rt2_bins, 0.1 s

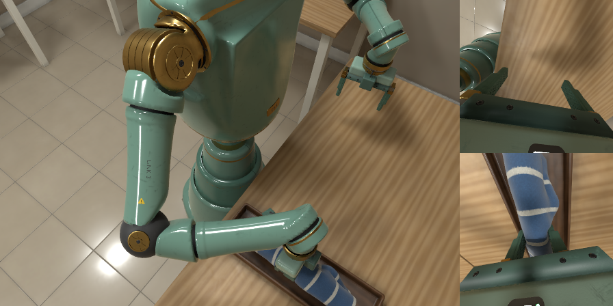R 401 -274 71, 11 1 -99, -2 100 0, 43. L 303 227 131, 0 -1 -100, 99 17 0, 110. Base. Camera 407 -533 878, -33 43 -84, 80 60 0

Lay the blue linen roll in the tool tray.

0 128 128 124 128 126 128 162 128 128 128 128 128 128 0 128 128 128
